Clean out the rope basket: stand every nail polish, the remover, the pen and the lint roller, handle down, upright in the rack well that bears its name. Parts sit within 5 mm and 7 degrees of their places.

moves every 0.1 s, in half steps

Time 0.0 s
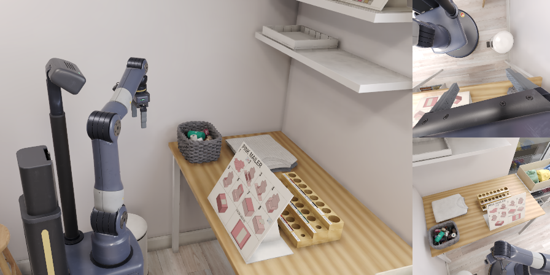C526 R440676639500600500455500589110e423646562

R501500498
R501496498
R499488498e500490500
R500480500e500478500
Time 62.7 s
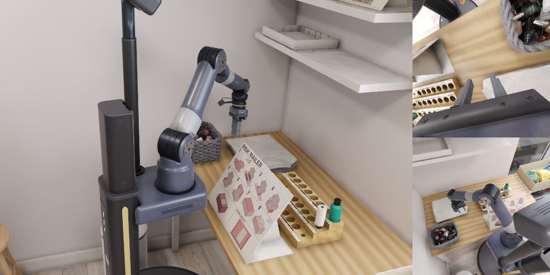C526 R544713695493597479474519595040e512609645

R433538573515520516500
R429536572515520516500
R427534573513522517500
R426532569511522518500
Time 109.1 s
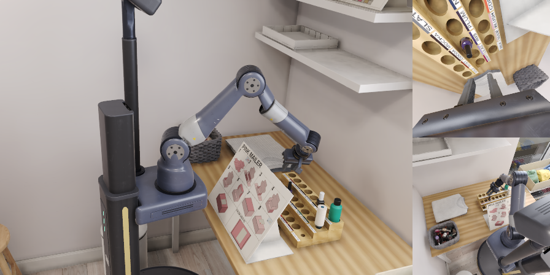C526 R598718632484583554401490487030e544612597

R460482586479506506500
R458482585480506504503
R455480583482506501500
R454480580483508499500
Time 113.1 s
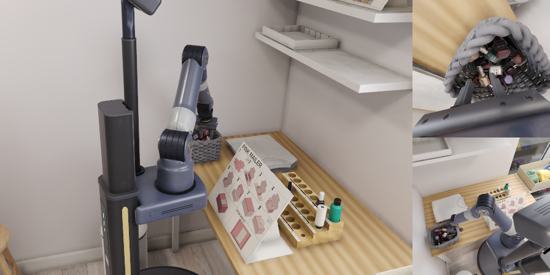C526 R512732724508593535403500523040e495609653

R500504500499502498503
R501506502498500499500
R501508502497500497500
R501510502497500497496
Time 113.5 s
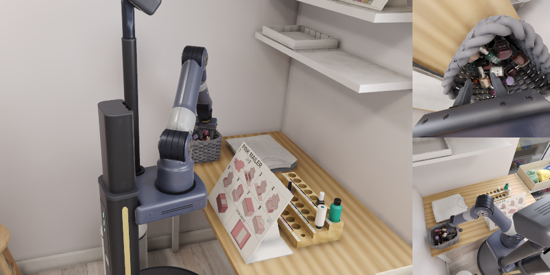C526 R512733724510594533403503524043e495611655

R501508504498500499500
R503508503498502499500
R502508501497502497495
R501508502495500497500
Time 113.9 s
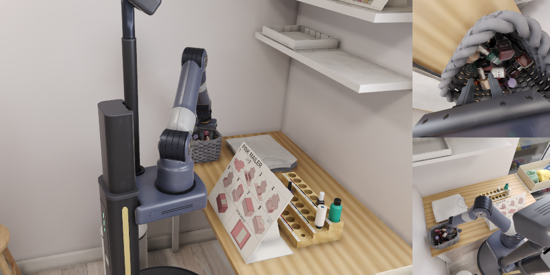C526 R513735725512594531403505524034e495613657

R501508504495500497497
R501508504
R501508502498500499500
R501508502497500497497
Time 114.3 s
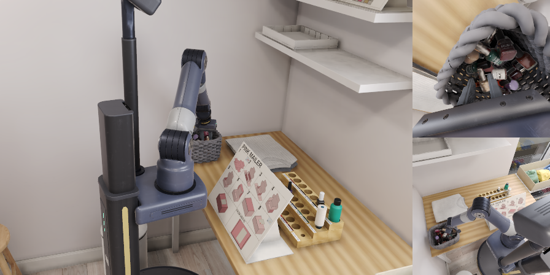C526 R513737726513595528403507524031e495615659

R501510502
R501508502498502499500
R502508501498502499500
R501508502498500499500
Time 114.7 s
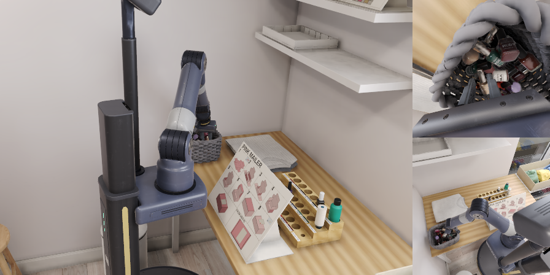C526 R513740727515595526404509525028e494617661

R501508502498500499500
R501510502498500499500
R502510501
R502510501499500498500
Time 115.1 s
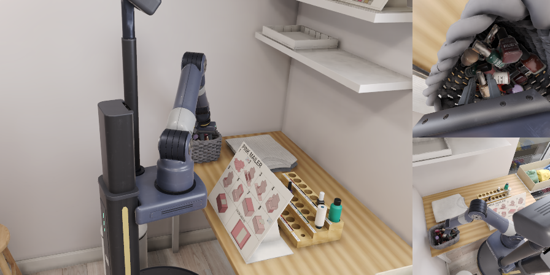C526 R514742728516596524404510524028e494619663

R502508501
R502508501
R502508501
R502508501
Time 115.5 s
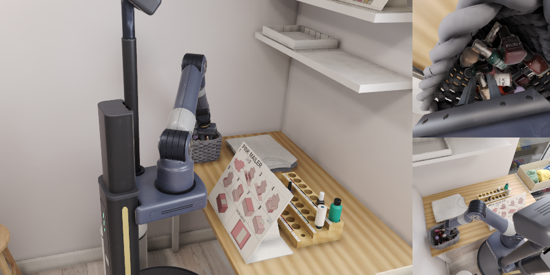C526 R514744729517596524404511524028e495621664

R502508499
R502508499
R500504500
hold
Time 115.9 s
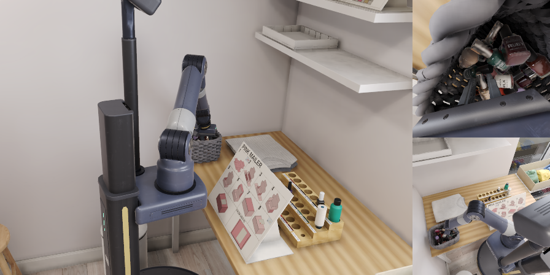C526 R514746729517596524404511524027e495622665

hold
R499500498500500500495
hold
R499498498500500500495
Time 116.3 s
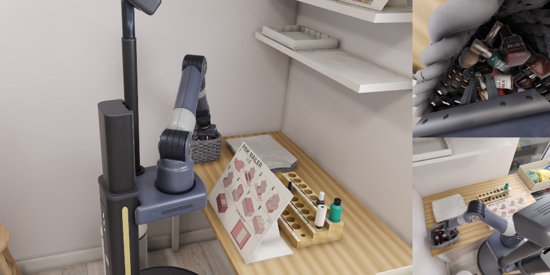C526 R514746729517596524404511524022e495622665

R499498498500500500495
R499498498500500500495
R501498498500500500495
hold
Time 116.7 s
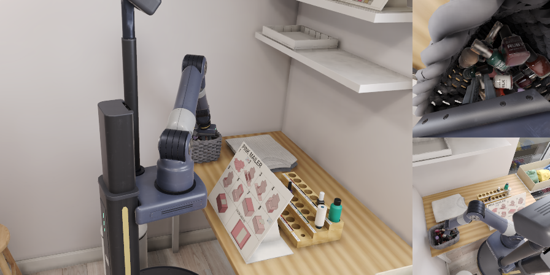C526 R514746729517596524404511524015e495622665

R499498498500500500495
hold
R500498500500500500504
hold
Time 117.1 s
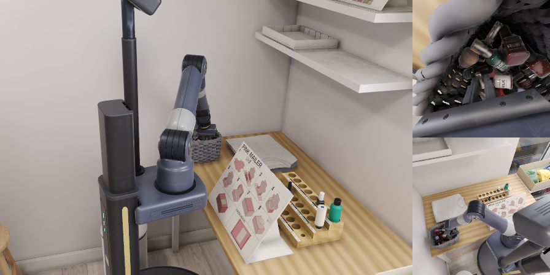C526 R514746729517596524404511524015e495622665

hold
R501498498
hold
R499496498
R498494499
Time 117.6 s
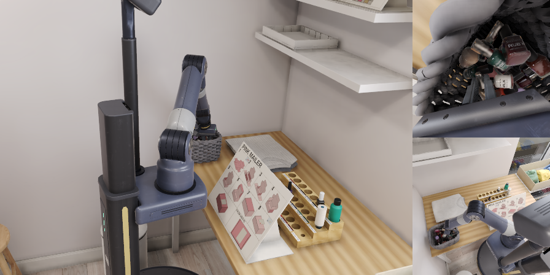C526 R514746729517596524404511524015e495622665

R497488497
R497480497
R497470497
R495458495
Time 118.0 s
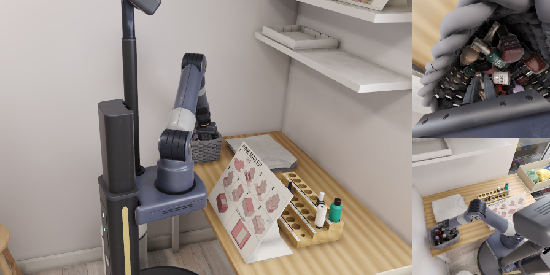C526 R514742729517596524404511524015e494619663

R493446496
R493438496
R500438492
R507442490497498497500
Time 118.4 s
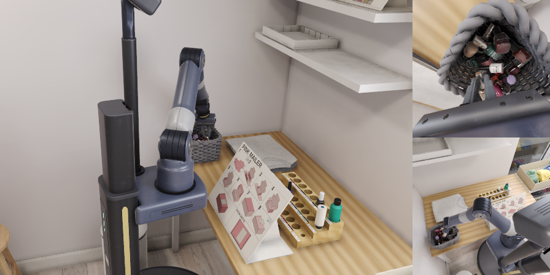C526 R513730728517596524404511524015e492612657

R520452484492496494500
R533462478489492491500
R551472469484490488500
R565478459479488483500
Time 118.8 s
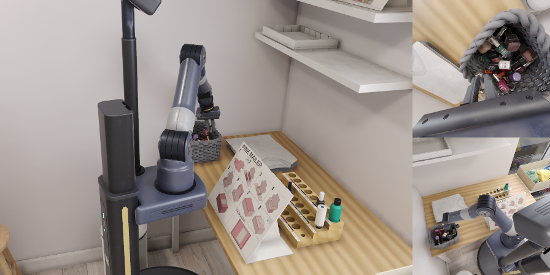C526 R520721724522596517403519518015e494608652

R574482452476488482500
R579484448474486482500
R583486447470488483500
R582486445468488482500
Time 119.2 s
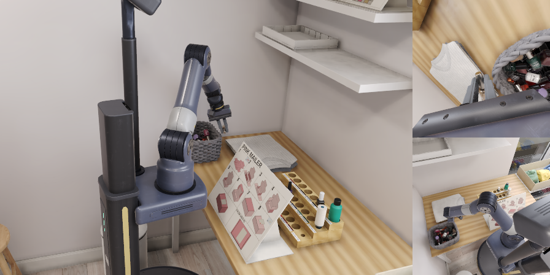C526 R535718714532595503405531505015e499608651

R580490446468488484500
R580492446469490486500
R578494445469492486500
R576496445468492488500
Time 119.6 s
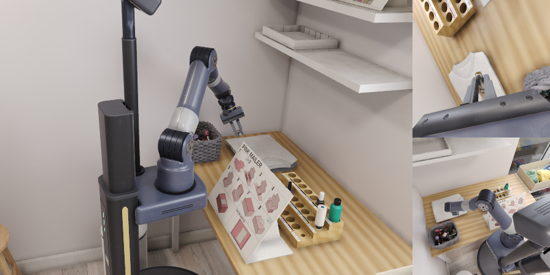C526 R555716701544588481410542486015e504611652

R574498446466492489500
R572500446466494491500
R570500445466494491500
R570500445465494493500
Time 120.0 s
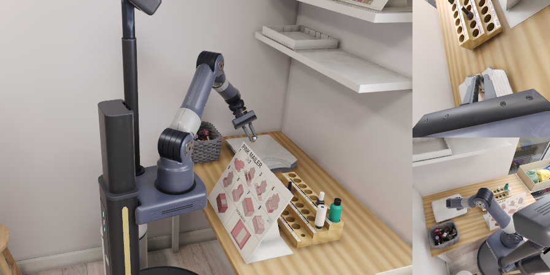C526 R571716690550578462414542471015e512616654

R567498443463496494500
R563498443465498495500
R559494444465498495500
R558492442463498496500
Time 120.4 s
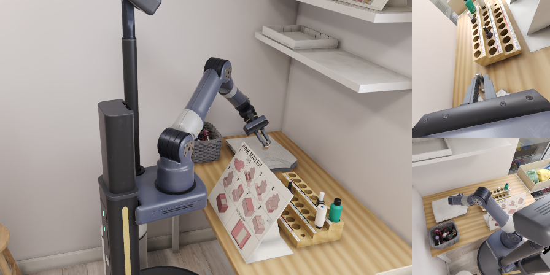C526 R585716678554563444416535458015e520623656

R554490443464500498500
R553488443464500498500
R550486442465502500500
R546484443465502500500
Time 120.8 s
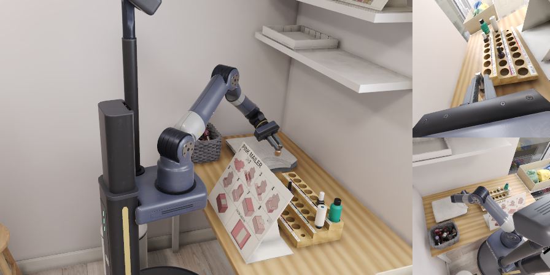C526 R597714666554545429416523451015e528630657

R544484442465504500500
R540484443465506500500
R535488446467506501500
R529492450470506502500
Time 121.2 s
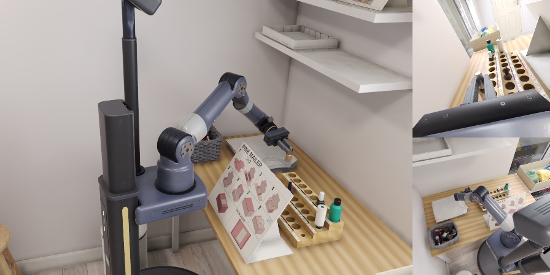C526 R606711654551525418414509450015e536638656

R524500460475506501500
R517510470482504501500
R509520479488502501500
R502530487494502500500
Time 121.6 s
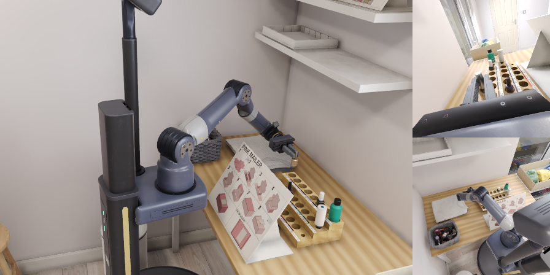C526 R610713647547513413412500452015e541646655

R500534494
R499534496
R499524498
R499514498
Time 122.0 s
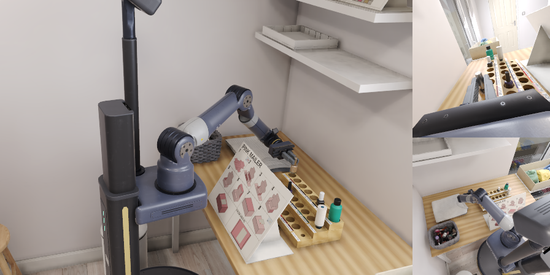C526 R611720646547512412412500453015e542651656

R499506498
hold
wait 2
R498500499
R498502499
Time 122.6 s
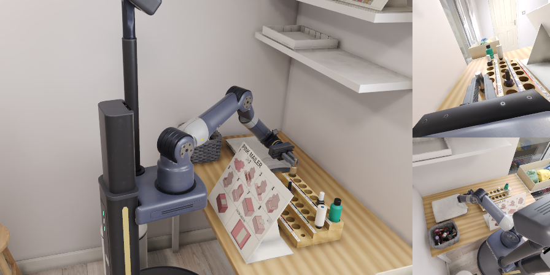C526 R611721647547512413412500453015e542652656

R498504501
R497506503
R497508503
R496510501
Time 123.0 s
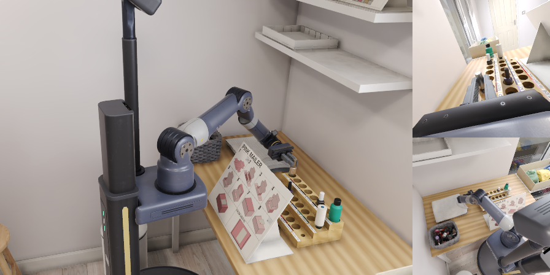C526 R610723647547512413412500453015e542654657

R498510501
R498510499
R499510498
R499508498
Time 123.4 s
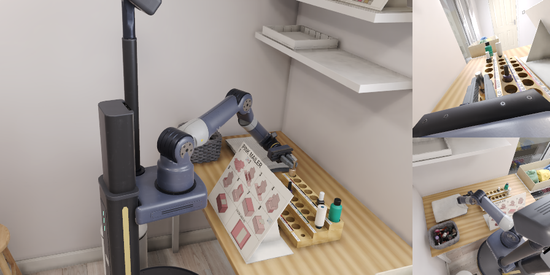C526 R610726648547512413412500453015e543656658

R499508498
R499510498
R499510498
R499510496
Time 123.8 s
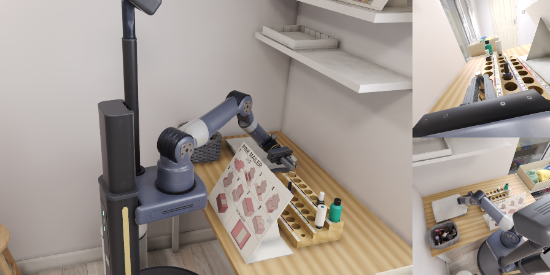C526 R610728648547512413412500453015e543658658

R499508498
R499508498
R499510498
R499510498
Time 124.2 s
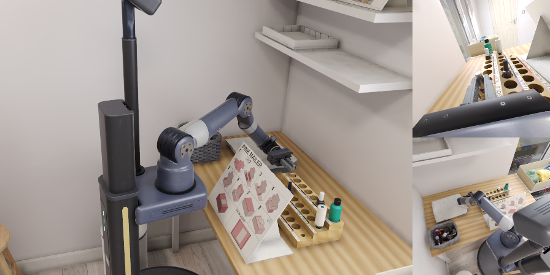C526 R610730648547512412412500453015e543660658

R499498498
hold
hold
hold
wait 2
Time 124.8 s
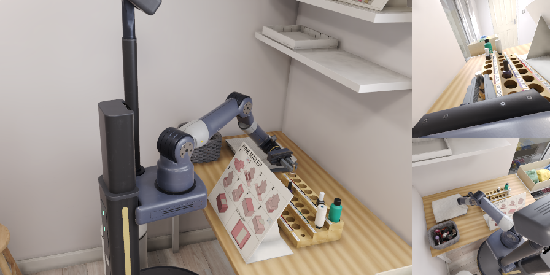C526 R610730648547512413412500453015e543659658

R499498496500500500514
R499498496500500500511
hold
hold
R498496501
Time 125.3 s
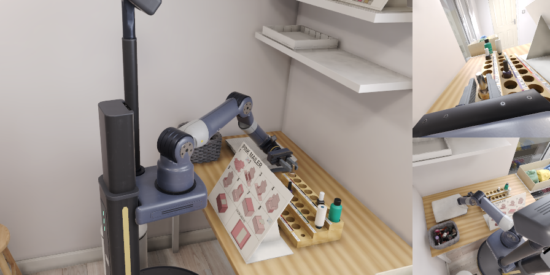C526 R610729648547512413412500453026e543659658

R497494503
R494486508
R491474511
R489462513
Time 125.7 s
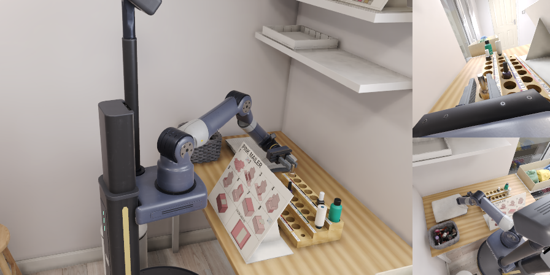C526 R609727650547512413412500453026e542657659

R490450515
R491452513
R494464508
R497478503
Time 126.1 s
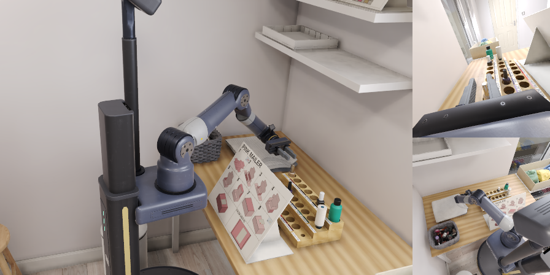C526 R607717653547512413412500453026e539651659

R498490499
hold
hold
R496498501503500497500
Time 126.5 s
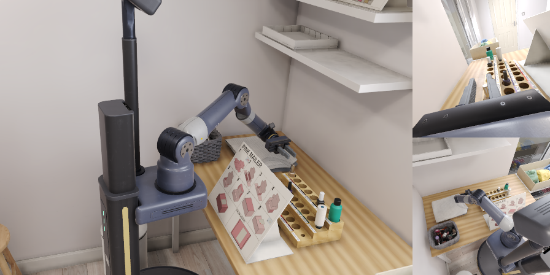C526 R607716653547512413412500453026e539650659

R495496505507500494505
R491494513514500490500
R487494518521500486500
R480492524527502484500
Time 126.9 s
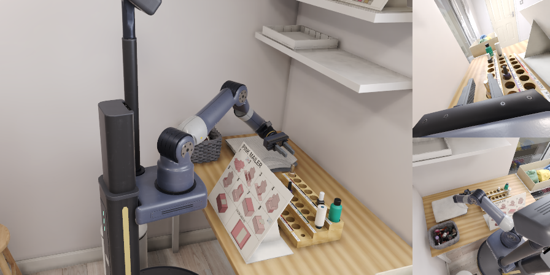C526 R605715657548519414412514454031e537647659

R477492529528504482500
R476490532530504481500
R476490532532504481500
R473490530530504481505
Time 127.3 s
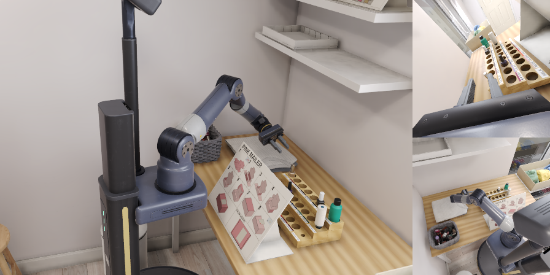C526 R600713664549531419415536462032e532641660

R473490530530506481503
R472490533531508483500
R470488533531508483500
R469488532531508483500
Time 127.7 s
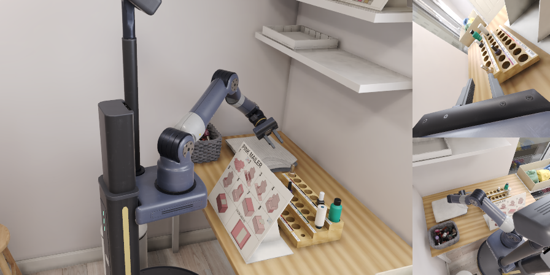C526 R593711672550542424420555477034e527636661

R469488532532508482504
R468488532531510485500
R466488535531512485500
R466488533532512487500
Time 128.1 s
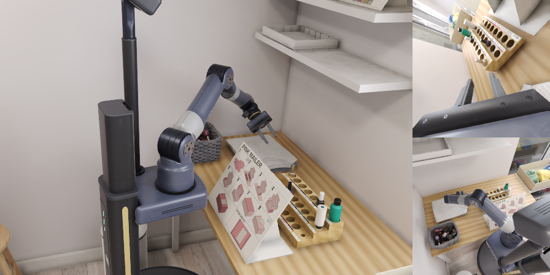C526 R586709680550553432426567498038e522630661

R465488531532512487503
R465488531532512487500
R463488531532514489500
R461486532532514489500
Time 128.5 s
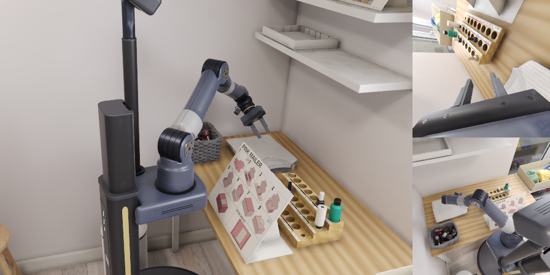C526 R578707688549564441434572522041e516625659

R461486532532516489503
R459484530531516491500
R459484530531516493500
R455486532531518493500
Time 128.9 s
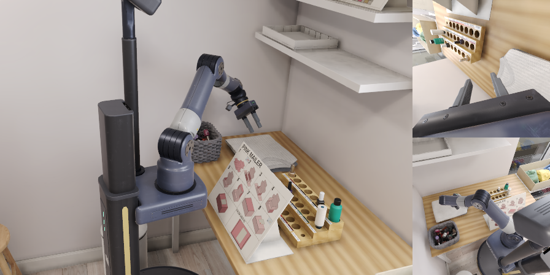C526 R571704694548572450442569543044e511619657

R455488532531518493503
R455490533530518496500
R454492534530520496500
R452498535530520498500
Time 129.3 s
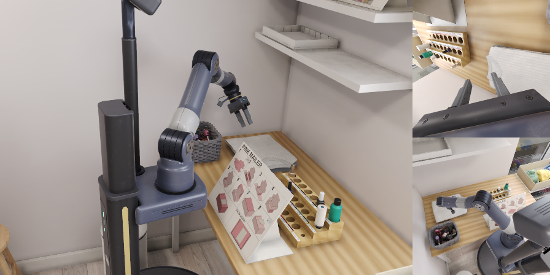C526 R559702703544581462454557568047e506615656

R449500533529520500503
R449504533527522501500
R448508536527524501500
R446514536528524502500
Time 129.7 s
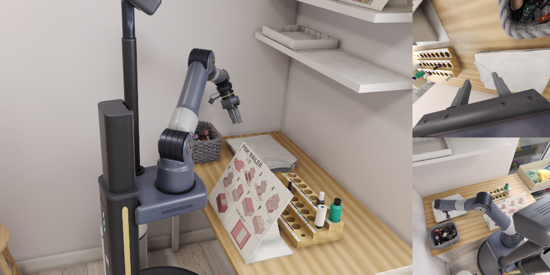C526 R548704711539588473467541585050e502613655

R443516535526524505500
R441520535526524505500
R441524535524526506500
R440528536523528508500
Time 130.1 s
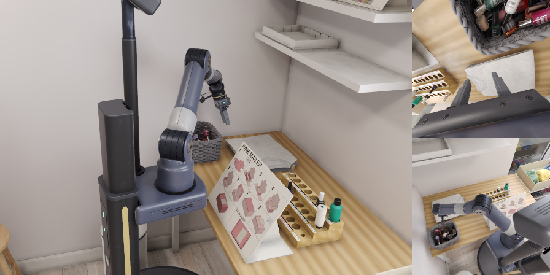C526 R535709719531594483484522596050e498613657

R440530536523528508500
R439530534521528509500
R438532532520528511500
R438530532520528511500
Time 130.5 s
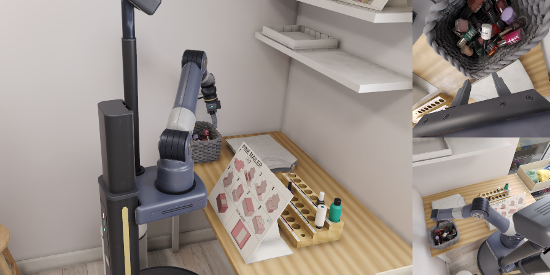C526 R523716727523597491502508600050e495616660

R438528530518530512500
R437530528516530512500
R441530525514528513500
R452534520511524509500
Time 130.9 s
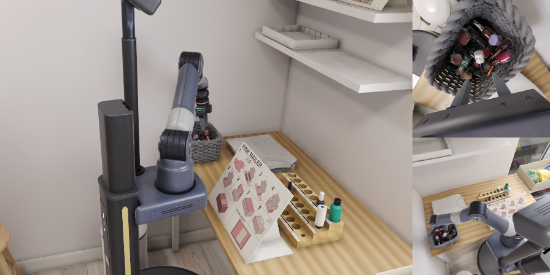C526 R508723734512599500527497596050e491619663

R466538512509518508500
R483540505505510505500
R494536500
R499528498
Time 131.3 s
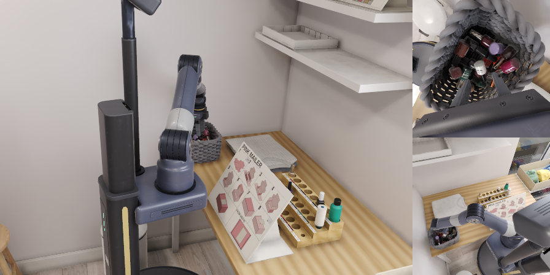C526 R505732735510599502533495594050e490622666

R499514498
R501506498
hold
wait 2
R499498498
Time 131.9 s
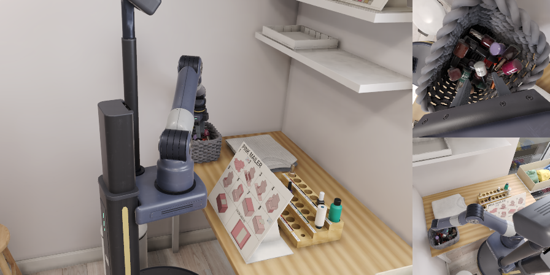C526 R505733735510599502533495594050e490624667

R499502498
R499506498500500500503
R499508498
R499508498501500498500
